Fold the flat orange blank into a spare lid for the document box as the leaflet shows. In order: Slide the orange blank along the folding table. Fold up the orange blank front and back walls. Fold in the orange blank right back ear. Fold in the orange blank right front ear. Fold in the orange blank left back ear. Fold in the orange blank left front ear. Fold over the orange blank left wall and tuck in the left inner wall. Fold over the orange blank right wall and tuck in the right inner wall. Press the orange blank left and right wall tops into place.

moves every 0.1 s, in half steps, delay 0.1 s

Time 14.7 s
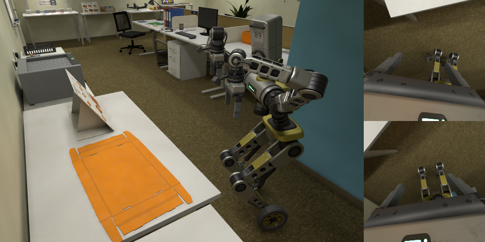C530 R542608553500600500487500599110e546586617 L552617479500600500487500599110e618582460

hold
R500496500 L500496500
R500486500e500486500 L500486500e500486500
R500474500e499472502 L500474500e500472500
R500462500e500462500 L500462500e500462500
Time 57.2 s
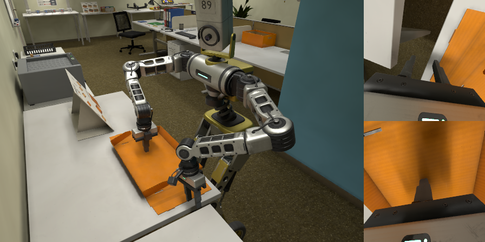C530 R457680494500600500585500552000e435600558 L511674407512598483443521580045e571597404

L486544503
L483536515500502500500e472508500
L482512523500502500500
L485504522507500494500
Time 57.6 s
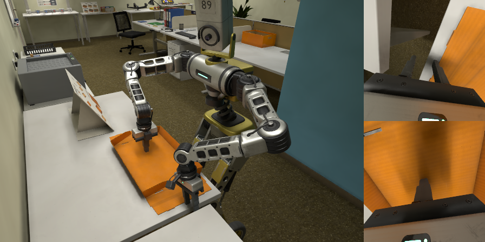C530 R457680494499600500585500552000e435600558 L509679408512598482443521579042e568599404

L490498515512496487500
L492490514518496481500
L492482514522494477500
R498502499500500500514 L500506494493500508500
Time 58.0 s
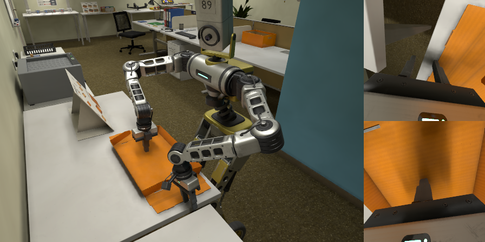C530 R457680494499600500585500552000e435600558 L508679410520597487443522579044e562599404

R497502501500500500505 L500514494
L503504499494502509500
R500502500
hold
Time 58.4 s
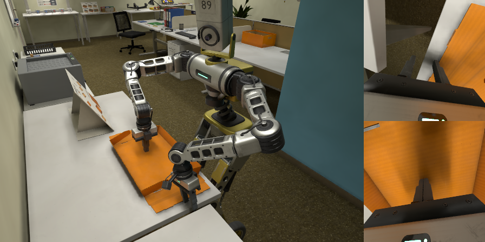C530 R456680494500600500585500552000e435600559 L508679409519597486443523579045e564599404

R500504500 L503490493499500504500
R500512500 L509464482496504511500
R500518500 L513456479496504511500
L507476488498502506500
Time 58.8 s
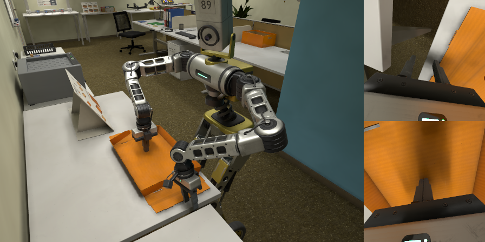C530 R456680494500600500585500552000e435600559 L509675408515598484443522580045e568597404

L500496496
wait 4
L499502497
hold
L499500497
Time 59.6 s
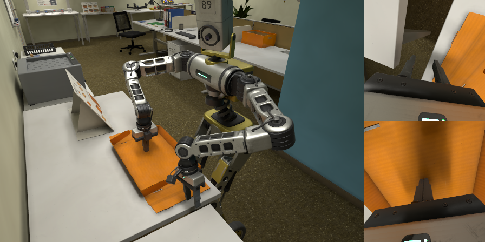C530 R456680494499600500585500552000e435600558 L510672406512598483444521580045e571596404

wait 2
L489532506
L481560514
L480546524
L481516527502500501500
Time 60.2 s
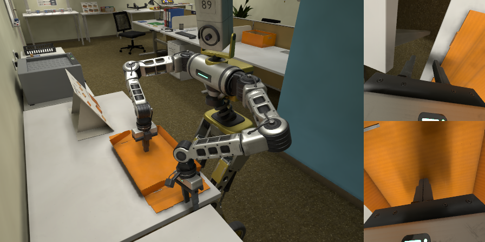C530 R456680494499600500585500552000e435600558 L508678407513598483444521580045e567599404

L485504522506500496500
L492498514512498487500
L493490512517496479500
L493482512523494475500
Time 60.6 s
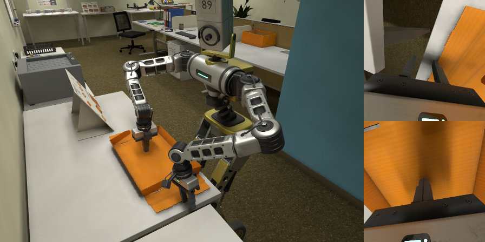C530 R456680494499600500585501552000e435600558 L507679410516597484443522579042e563600404

L491476512527496476500
L490474513528500479500
L486474514525506491500
L483472515519512506500
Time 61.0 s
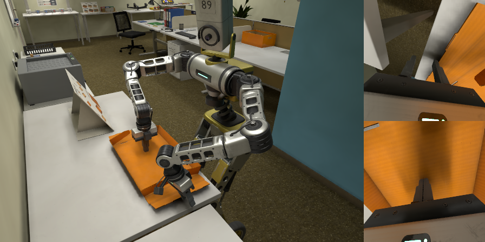C530 R456680494499600500585501552000e435600559 L507675411536593502445519581043e554600405

L482470519511510520500
L480470524503506529500
L477474532499502534500
L474478537498498536500
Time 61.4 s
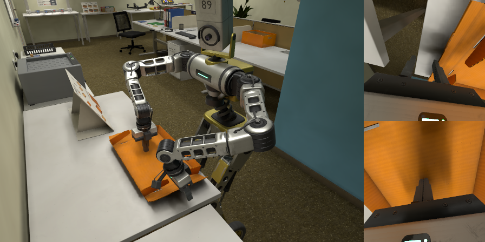C530 R456680494499600500585501552000e435600559 L505669413529595507450509586043e559598404

L473480541493498534500e533488498
L469482546489500528500e513488499
L467488551493502517500
L467496556
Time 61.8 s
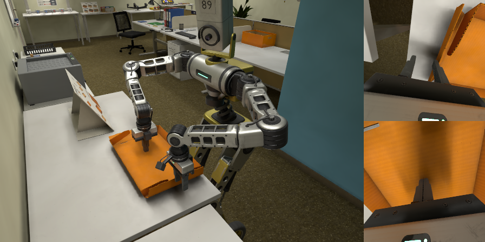C530 R456680494499600500585501552000e435600559 L499663421502600500448501585043e566595404

L466506558
L470516555
L479524537
L490526520
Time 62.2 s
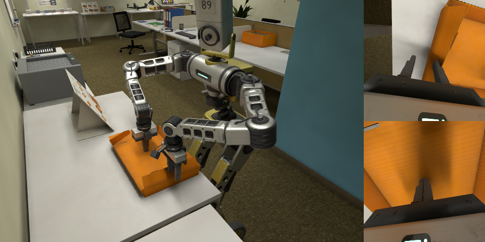C530 R456680494499600500585501552000e435600559 L492663433500600500448500586044e557596404

L497520507
hold
hold
hold
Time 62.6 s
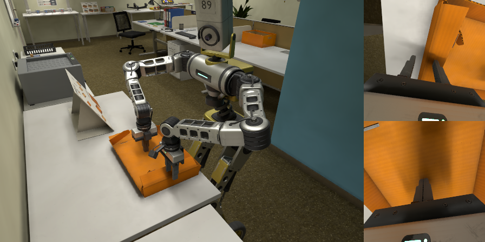C530 R456680494499600500585501552000e435600559 L490665436499600500448499586045e554597405

R503498499 L502520501
R499476502501500498540 L501530503
R490446515500500500540 L503524499
R480434535500500500540
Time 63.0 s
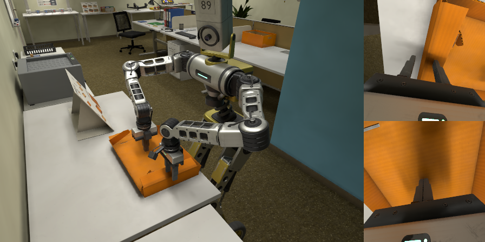C530 R456678494500600500585500552001e435599559 L490668437499600501449499586045e554598405

R469450550500500500540
R461472560500500500540
R459482563501502498527
R459484563
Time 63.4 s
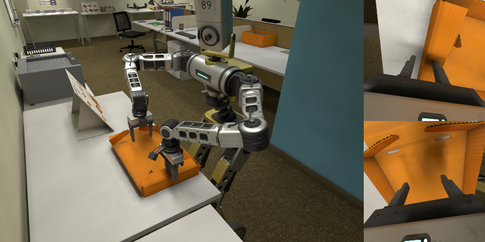C530 R451667503499600500585501552081e434593572 L490668437499600501449498586045e554598405

R460482562
R461484560e511482565
R467496549e511492554
R476512538e509502538
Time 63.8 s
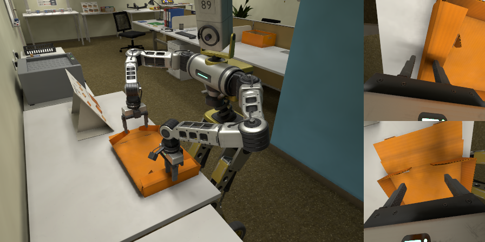C530 R441663518500600500586500552097e435590588 L490668437499600501449498586045e554598405

R487528521
R495538507
R500546500
R503556499 L503512497499500497495
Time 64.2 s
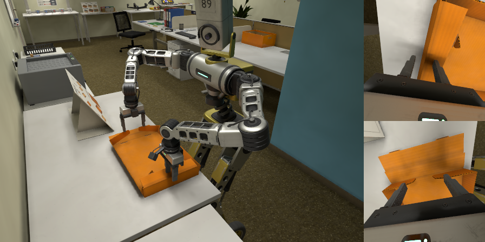C530 R438666524499600500586501551094e436591593 L490668436499600501449499586045e553598405

R502542501 L499520502
R498502499500500500500 L499500497
L501494496500500500500
hold
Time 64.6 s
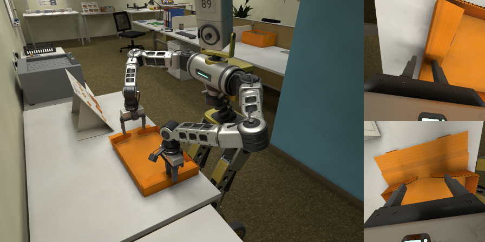C530 R438670524499600500586501552097e436593592 L490669436499600501449499586040e553598405

hold
hold
R502516501501500498500 L504508501497500497505
R502528501 L506512502496500494500
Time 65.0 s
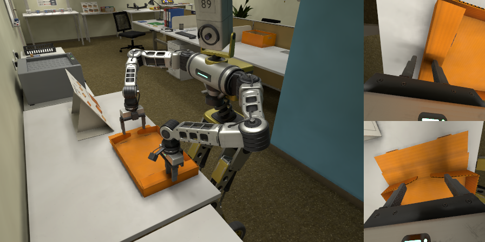C530 R437670523499600500586501552097e436593592 L490668436498600501449498586040e554598405

R504526501 L504520506497500497496
L501528507499500497490
L505532504494500493500
L507532499487500488500
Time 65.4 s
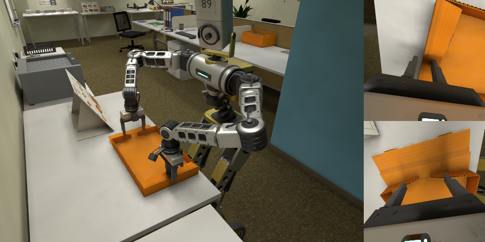C530 R437672523500600500586500552095e436594592 L489670437499600499448500586035e552599405

L507534499484500487500
L508536497482500486500
L507532494482500486500
L506522491483500489464
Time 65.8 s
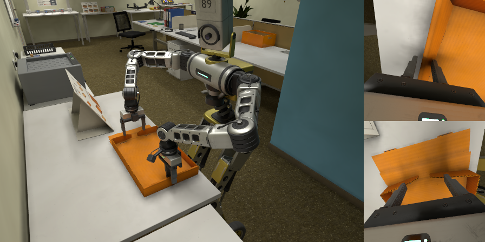C530 R438672523500600500586500552095e436594592 L490675438506599490449512585036e545601407

L504512495488500493500
hold
L504504495501500498500
L504502495504500501500
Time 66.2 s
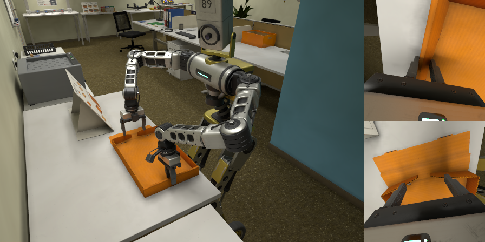C530 R438672523500600500586500552097e436594592 L490677437510598483449520584028e541601408

L505500493506500502500
L505498493506500502500
L506498491507500503500
L506500491510502506500
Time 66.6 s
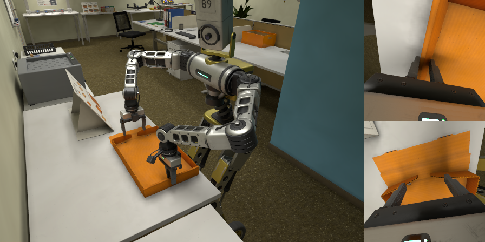C530 R438672523500600500586500552097e436594592 L490676438507599489449512585025e546601407

L506500491510502506500
L504500491509500504500
L504502491504500501500
hold
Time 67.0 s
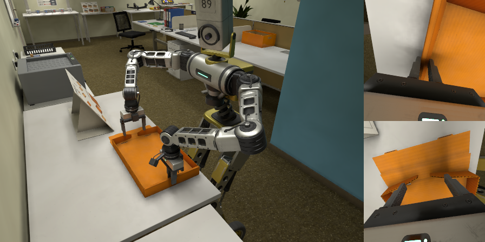C530 R438672523500600500586500552097e436594592 L490676437499600501448499586019e552601405

hold
L502510494486500492505
L502516494477500487510
L501518496473500483500
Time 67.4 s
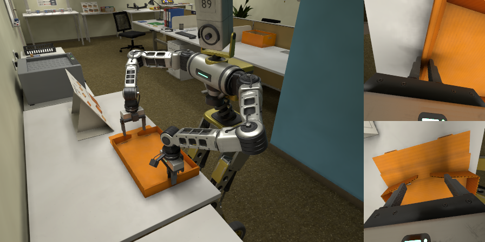C530 R438672523500600500586500552097e436594592 L490676437500600499448501586024e551602406

L499510497474500483471
L501504498483500489500
L501502498491502494500
L501502496496502499500
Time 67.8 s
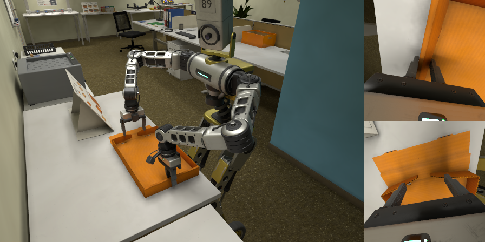C530 R438672523500600500586500552097e436594592 L490678437510598485449518584029e542602408

L501502496500502500500
L502502494504500501500
L502502494507500505500
L501502496507500505500
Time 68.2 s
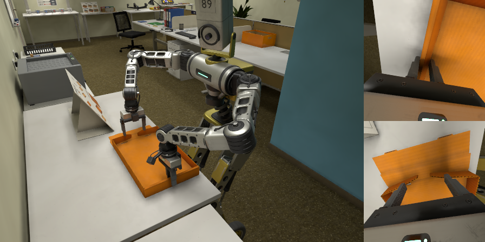C530 R438672523500600500586500552097e436594592 L490678437508599488449514585022e545602407

L501502498507500503500
L499502502511502504500
L499502502512502507500
hold
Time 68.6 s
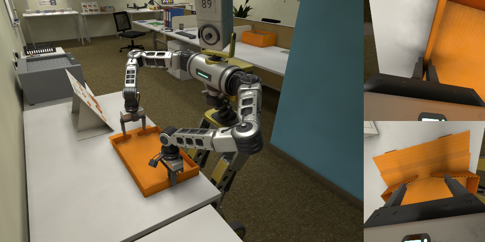C530 R438672523500600500586500552097e436594592 L491677436503600497448504585010e550602406

hold
hold
L500514500498500499504
L501524498
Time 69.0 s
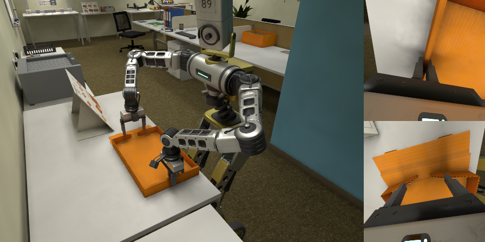C530 R438672523500600500586500552097e436594592 L491677436501600499448501586009e552602406

L501536498499502497500
L501546498
L503544499499502497500
L503536499
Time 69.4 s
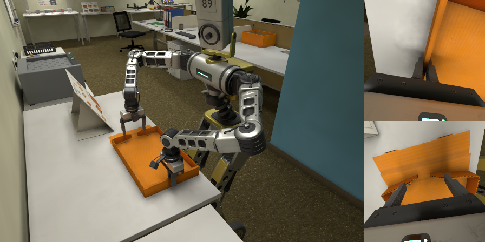C530 R438671523500600499586501552097e436594591 L490679436500600498448502585010e551603406

L504516500501500496500
L504500500503502499518
L504496500
R501512503 L497488501501500498500e496486499
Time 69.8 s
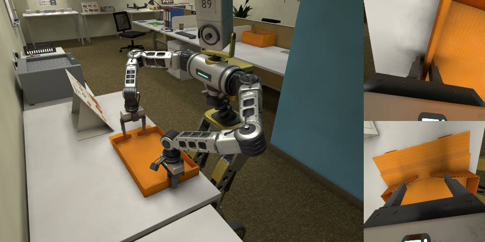C530 R438672523500600500586500552097e436594592 L491680436500600499448501586028e552603406

R501492503 L498450499
R500468504 L497416503
R493456512500496500500 L487426523
R486464525503486499460 L474460543500500500472
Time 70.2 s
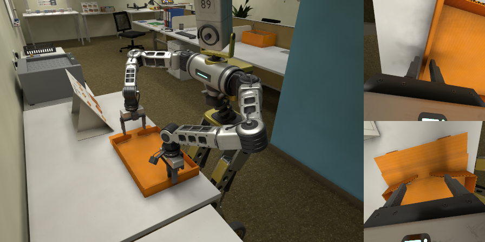C530 R438669524500600500586500552097e436593593 L490670436501600500448501586028e553598405

R477480536505464498460 L463486561
R471492546508442497460 L456498571
R468498552510432497483 L454502576
R470500553510430497500 L454502576
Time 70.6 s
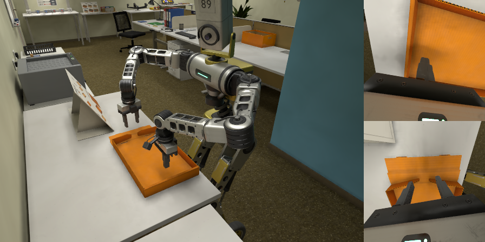C530 R433663531501600504570497572053e438590599 L483664449501600500448501586000e541598408

R470500555512430496500e510490523 L454502576
R470502555512430496500e510490519 L457506575
R470508553510428497500 L461522566e436512546
R474516548510428497500 L468540552
